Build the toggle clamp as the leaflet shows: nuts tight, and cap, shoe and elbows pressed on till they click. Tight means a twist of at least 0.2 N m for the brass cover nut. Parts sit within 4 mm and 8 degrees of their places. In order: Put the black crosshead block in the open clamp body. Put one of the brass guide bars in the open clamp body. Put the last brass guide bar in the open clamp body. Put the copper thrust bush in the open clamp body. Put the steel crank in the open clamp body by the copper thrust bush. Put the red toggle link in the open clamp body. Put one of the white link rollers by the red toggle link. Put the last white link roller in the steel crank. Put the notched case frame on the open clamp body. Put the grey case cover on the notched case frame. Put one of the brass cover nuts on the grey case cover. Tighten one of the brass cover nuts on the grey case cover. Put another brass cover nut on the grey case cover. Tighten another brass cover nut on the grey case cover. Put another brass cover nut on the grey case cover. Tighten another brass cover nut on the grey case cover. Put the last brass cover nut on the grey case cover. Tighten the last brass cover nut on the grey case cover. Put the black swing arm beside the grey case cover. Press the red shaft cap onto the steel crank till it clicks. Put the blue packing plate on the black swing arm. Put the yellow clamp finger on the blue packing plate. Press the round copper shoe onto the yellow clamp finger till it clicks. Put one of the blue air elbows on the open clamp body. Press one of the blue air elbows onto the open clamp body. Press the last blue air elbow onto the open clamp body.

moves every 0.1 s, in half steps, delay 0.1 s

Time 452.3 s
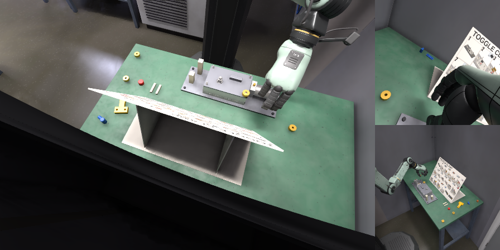C566 R569620324499600498452497412031t520531648i531581650m508581650r487548580e555574435

R522510484501466498500
R522510484501466498500
R522510484498466499500
R522510484498466499500
R522508484498466499500
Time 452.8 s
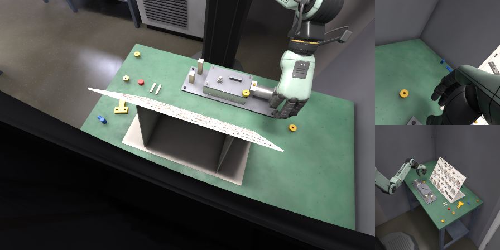C566 R575623320500600498484498401031t520531648i531581650m508581650r487548580e554574434

R522510484498468499500
R522510484501468498500
R522510484501466498500
R522510484498466499500
R522510484498466499500
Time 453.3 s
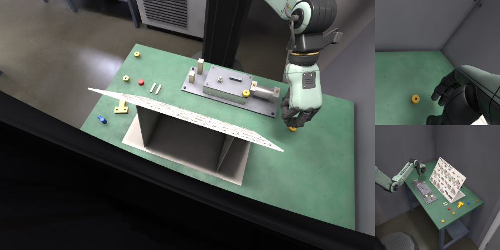C566 R580625316501600498513498401031t520531648i531581650m508581650r487548580e553571429

R522508484500466500500
R521510486501468498500
R521514486500468497500
R518518489498470499500
R516522492500474500500
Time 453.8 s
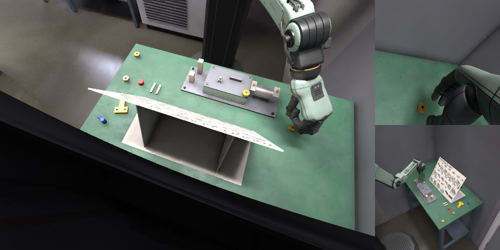C566 R586628311501600498545498410031t520531648i531581650m508581650r487548580e553567420

R515526494501478498500
R512526494501482498500
R508520499500488500500
R506512499498494499500
R503506500
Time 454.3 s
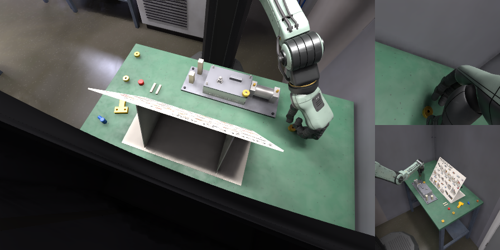C566 R590635309502600499564498423031t520531648i531581650m508581650r487548580e553562412

hold
R500498500500500500500
hold
R500500500
hold
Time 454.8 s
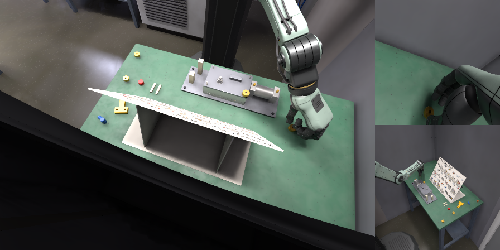C566 R591636309502600499565497424031t520531648i531581650m508581650r487548580e553561412

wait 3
R500502500
R499504502
R500506503
R499510504
R500512503500498500500
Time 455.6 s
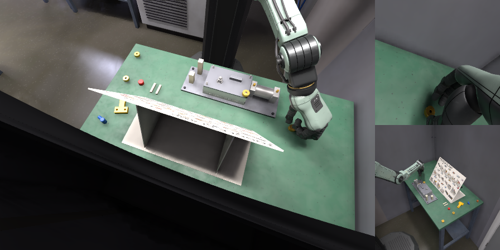C566 R591637309502600499565497424031t520531648i531581650m508581650r487548580e553561412

R500514503
R502514501
R502512501
R500506500
R499504502
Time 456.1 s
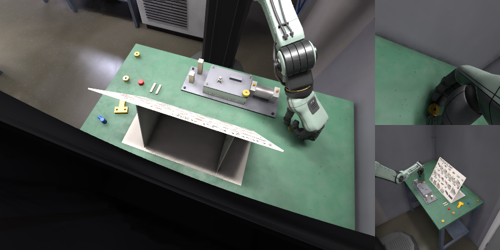C566 R591640310502600499565498424031t520531648i531581650m508581650r487548580e554561411

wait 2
R500500500
hold
Rt500501500i500498500m500498500
Rt500504500i500495500m500495500
hold
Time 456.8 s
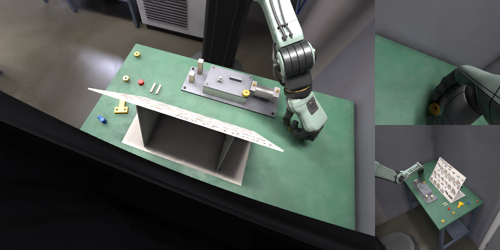C566 R591641310502600499565497424030t520531648i531580650m508580650r487548580e553561411

Rt500504500i500495500m500495500
Rt500503500i500495500m500495500
Rt500503500i500495500m500495500
Rt499500500i500497500m500495500
Rt500503499i500498499m500498499
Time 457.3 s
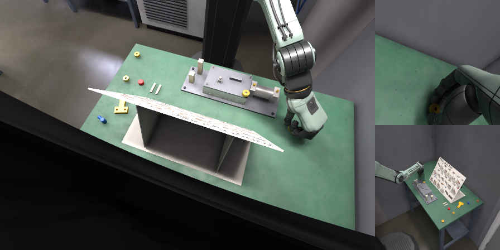C566 R591641310502600499565497424018t520536649i531573650m508572650r487548580e554561411

Rt501511497i499495498m500496497r500500497
Rt501515496i499494498m500495497r500500496
hold
Ri499494498m500494498r500500497
Rt501513497i499493498r500500497
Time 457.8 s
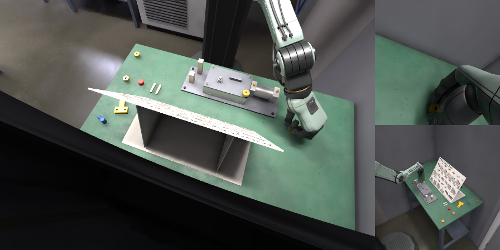C566 R591641310502600499565498424015t520538648i531572650m508572649r487549576e553561411

Rt501513496m500493497r500500497
Rt501514496r500501497
Ri498493498r500501497
Rt501515496r500501497
Ri498492498m499492497r500501497
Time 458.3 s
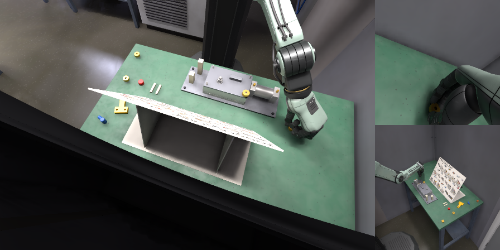C566 R591641310502600499565497424015t520538648i531572650m508572650r487549571e553561411

Ri499491497
Rt501516495r500501498
Rr500501499
Ri498492497
Rt501517494m500492496
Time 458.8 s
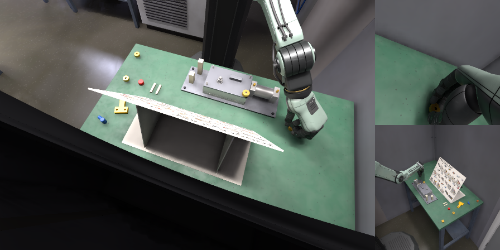C566 R591641310502600499565497424014t520538648i531571650m508571650r487551568e553561411

hold
Rt501517494i498491497m500491496
hold
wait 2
R500492500e500496503
R500476500e500480503
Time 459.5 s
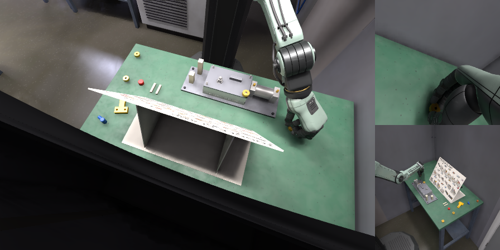C566 R591641310502600499565497424014t520539648i531571650m508571649r487551567e553561411

R500460500e500466503
R500450500e499462504
R500454500e499464504
R500462500e500464503
R500464500e502464501
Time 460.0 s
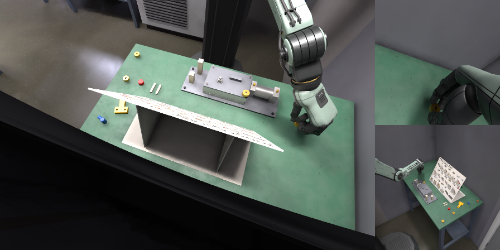C566 R591631310502600499565497424014t520539648i531571650m508571649r487551567e553553412

R500464500e502464501
R500472500e501462498
Re501470496
R500498500
R500500500
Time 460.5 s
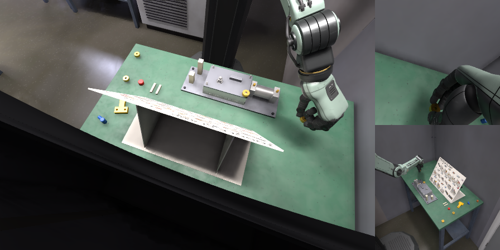C566 R591623310502600499565497424014t520539648i531571650m508571649r487551567e553543411

hold
hold
R496498505499496502500
R493496510497490500500
R487494518498482499500
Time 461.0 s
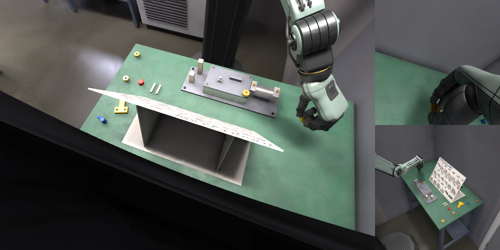C566 R591623310502600498566498425014t520539648i531571650m508571649r487551567e553544412

R482492524501474498500
R477492528503468500500
R476492529502464501500
R476492529500464500500t500517495
R477492530501466498500
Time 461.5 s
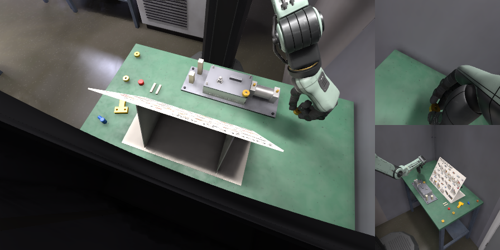C566 R585621317502600498583497445014t520539648i531571650m508571649r487551567e549545413

R476492529503466500500
R476492529502466501500
R476492529502466501500
R477494530503466500500
R477496528503464500500
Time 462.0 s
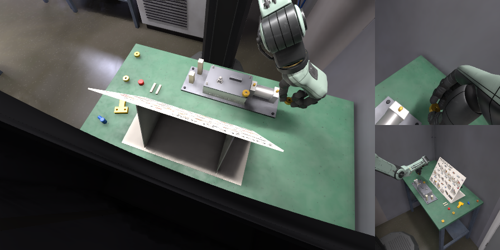C566 R579619324503600499596497471014t520538648i531571650m508571649r487551567e545544412

R478496526502464501500
R482498524502464501500
R482500524503466500500
R483498522501466498500
R482500524500466500500
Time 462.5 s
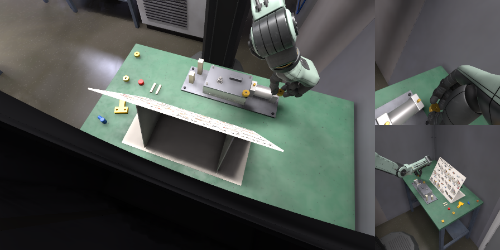C566 R573618332503600500600497508014t520538648i531571650m508571649r487551567e543540407

R483500522502466501500
R483500522502466501500
R483500522502466501500
R483498522502466501500
R482498524502466501500
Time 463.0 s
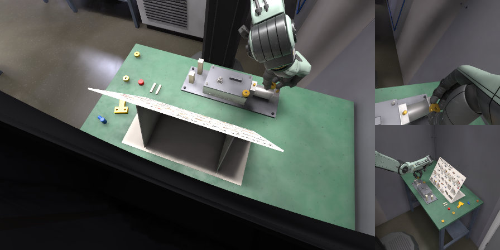C566 R568619338503600501592497540014t520538648i531571650m508571649r487551567e543536402

R482500524500466500500
R483500522500464500500
R483500522502466501500
R484500521502466501500
R486502522502466501500
